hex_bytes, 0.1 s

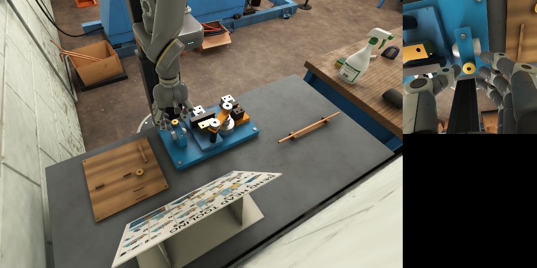R -90 590 501, -1 100 0, -96 -1 -27, 32, tips 0 -29 176, 30 26 178, 0 27 178, -30 26 178. Base. Camera 729, 2 81 59, 100 -2 0

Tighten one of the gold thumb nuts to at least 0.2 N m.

7FF7FF8047FD80354CC9B800800800800800800800800800800800800800800800
